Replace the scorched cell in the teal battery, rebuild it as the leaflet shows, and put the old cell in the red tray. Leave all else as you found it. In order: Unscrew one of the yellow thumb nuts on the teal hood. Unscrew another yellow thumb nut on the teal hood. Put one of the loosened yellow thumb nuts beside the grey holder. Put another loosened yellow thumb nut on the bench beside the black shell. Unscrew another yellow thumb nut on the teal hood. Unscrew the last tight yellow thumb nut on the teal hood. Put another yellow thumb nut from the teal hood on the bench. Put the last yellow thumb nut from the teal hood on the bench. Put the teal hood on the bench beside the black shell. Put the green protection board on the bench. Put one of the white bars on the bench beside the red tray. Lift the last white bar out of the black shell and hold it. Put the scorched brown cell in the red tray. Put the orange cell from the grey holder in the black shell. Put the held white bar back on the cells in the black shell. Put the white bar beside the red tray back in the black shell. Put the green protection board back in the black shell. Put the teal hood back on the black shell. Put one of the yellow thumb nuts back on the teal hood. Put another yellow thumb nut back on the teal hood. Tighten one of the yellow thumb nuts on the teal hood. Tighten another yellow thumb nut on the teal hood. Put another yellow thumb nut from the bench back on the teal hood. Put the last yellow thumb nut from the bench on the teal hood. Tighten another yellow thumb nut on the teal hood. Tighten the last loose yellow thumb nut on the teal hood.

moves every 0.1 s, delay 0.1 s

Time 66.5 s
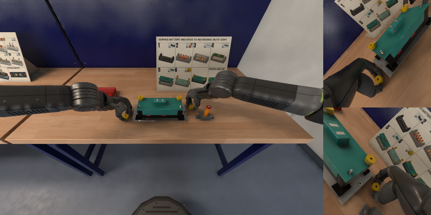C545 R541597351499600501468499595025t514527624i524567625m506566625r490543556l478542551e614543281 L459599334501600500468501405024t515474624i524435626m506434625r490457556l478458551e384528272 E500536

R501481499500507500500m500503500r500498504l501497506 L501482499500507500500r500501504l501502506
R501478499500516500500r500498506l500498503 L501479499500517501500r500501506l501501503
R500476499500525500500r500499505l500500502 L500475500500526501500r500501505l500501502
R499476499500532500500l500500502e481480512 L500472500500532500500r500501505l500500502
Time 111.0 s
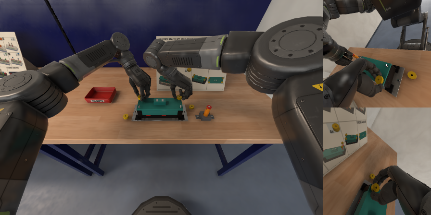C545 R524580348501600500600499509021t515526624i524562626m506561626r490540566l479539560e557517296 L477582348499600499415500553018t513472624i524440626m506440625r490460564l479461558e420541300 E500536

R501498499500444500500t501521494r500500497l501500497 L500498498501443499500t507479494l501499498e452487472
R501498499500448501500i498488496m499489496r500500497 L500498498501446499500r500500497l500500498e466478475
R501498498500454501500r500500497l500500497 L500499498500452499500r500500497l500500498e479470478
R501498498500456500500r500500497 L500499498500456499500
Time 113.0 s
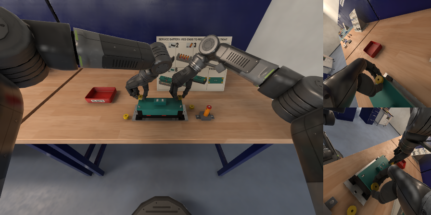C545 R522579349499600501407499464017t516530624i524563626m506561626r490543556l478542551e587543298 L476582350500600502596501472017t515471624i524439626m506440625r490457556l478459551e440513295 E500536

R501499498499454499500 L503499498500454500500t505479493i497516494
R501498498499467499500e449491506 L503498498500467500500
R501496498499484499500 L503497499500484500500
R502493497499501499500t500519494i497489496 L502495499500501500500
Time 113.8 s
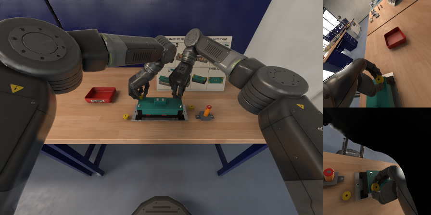C545 R522577349499600500437499422017t514529624i524561625m505560626r490543556l478542551e568539302 L476580349499600501597501524017t517471624i524439626m506440625r490457556l478459551e450517297 E500536

R500493498500520500500e523500495 L500489499501521500500
R500495498500515500500t501513496 L500491498500515500500t502478493m499507498
R500496498500507500500t501515496 L499493499500507500500
Lt500477493m500505499
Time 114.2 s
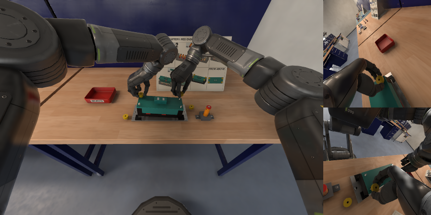C545 R522575349500600499419499442018t513527625i524561625m507560625r490543556l478542551e577538300 L476577349499600501600501497017t518473625i524439626m506442624r490457556l478459551e446513295 E500536

R499499498500500501500 L498496499500500499500
R499499498
hold
hold
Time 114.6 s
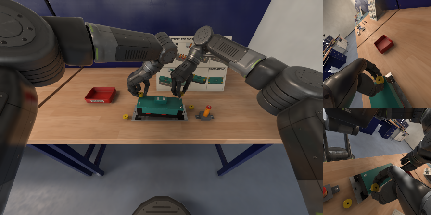C545 R522574349499600499418499443018t513527624i524561625m507560625r490543556l478542551e578538300 L476577349499600501600501496017t517473625i524440626m506442625r490457556l478459551e446512295 E500536

R499498498t502515496
R498498498 L498497498
hold
L498496499
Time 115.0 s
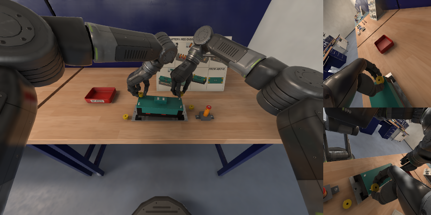C545 R522574349499600499418498443018t514527624i524561625m507560625r490543556l478542551e578538300 L476577349499600501600501496017t517473625i524440626m506442625r490457556l478459551e445512295 E500536

R499499498
hold
Lt500476492m500504498
R500500498 L499499498
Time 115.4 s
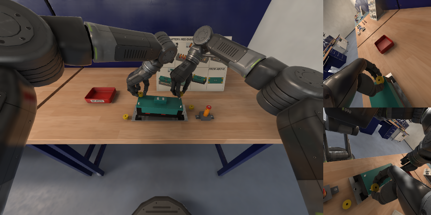C545 R521574349499600499418498443018t514527624i524561625m507560625r490543556l478542551e578538300 L476577349499600501600501496017t517473625i524440626m506442625r490457556l478459551e445512295 E500536

R500502498 L499501498
R499504498t503515496 L499503499
R499505499 L500504499
R500505499 L500504499
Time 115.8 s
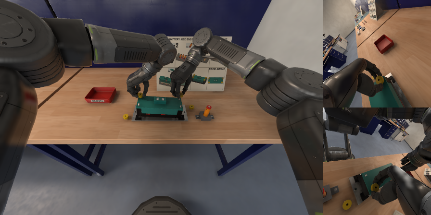C545 R522576348499600499418499443018t515527625i524561625m507559625r490543556l478542551e579539300 L476578349499600501600501496017t515472625i524440626m506441626r490457556l478459551e445513295 E500536

R500505498 L500504498
R500505498 L499504498t503478493m500507497
R499505498t500516496 L500505499
R499506499500500499500t499518494i499492497m499492496 L500506499
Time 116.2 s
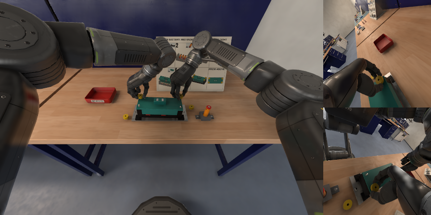C545 R521578349498600500418498443018t517527625i524561625m506558624r490543556l478542551e579540301 L475580350499600502600501496017t514472624i524440626m506441625r490457556l478459551e445514296 E500536

R499505499t499520494i498491497m499492496
Rt500523493i498491497m499491496
Rt500523493m500492497
hold
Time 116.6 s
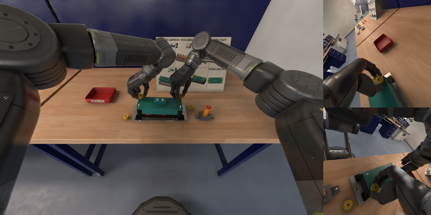C545 R521578349499600500418499443017t516527624i524560625m505557623r490543556l478542551e579540301 L475580350499600502600501496017t514472624i524440626m506441625r490457556l478459551e445514297 E500536

Rt500512497i499496499m500496499 L500507499t502489497i498508497m500503499
Rt500499500i500499500m499500500 Lt500499500i500501500m500501500
Ri500501500m500501500 Lt500501500i500499500m500499500
R499504500t500499500i500502500m500502500 Lt500501500i500498500m500498500
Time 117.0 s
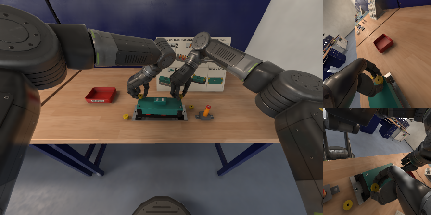C545 R521578349499600500418499443019t516525625i524561625m505558623r490543556l478542551e579540301 L475580350499600502600501496019t514474625i525440626m506441625r490457556l478459551e445514297 E500536

Rt500499500i500502500m500502500 Lt500501500i500498500m500497500
Rt500497500i500503500m500502500 Lt501502500i500497500m500497500
Rt499495500i500509500m500510501r500499504l501498502 Lt501508500i500490500m500489500r500501504l500500502
Rt499497500i500508500m501512501l501497503 Lt501509500r500501503l500501503
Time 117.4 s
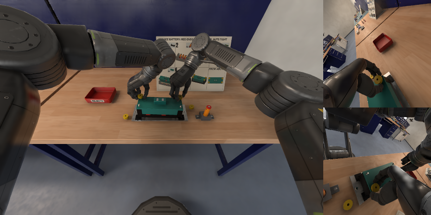C545 R521580349499600499418499443024t516523625i524564625m505561624r490543556l478542551e579541301 L476581350500600501600500496022t514474624i525437626m506437625r490457556l478459551e445514296 E500536

Rt499500500r500498507l500498505 Lt501509500m500493500r500502507l501502506
Rm501503501r500500504l500499504 Lt501506500r500501504
Rr500501503 L500499499t501504500l500500503
Rm500499500r500500502l501500502 L501497499r500500502l500500502
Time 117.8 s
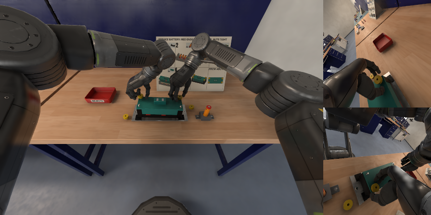C545 R521579348499600499418499443034t515522625i524571625m506572625r490541562l478539556e579541301 L476582350500600501600501496039t515482624i524428626m506428625r490459562l479461557e445514296 E500536

L501495499t500499500i499501499r500500502l500500502
Rl500500502 L501494499t500495500r500500502
Rr500499502l500500502 L501495499t500494500r500500502
L500497499l501500501
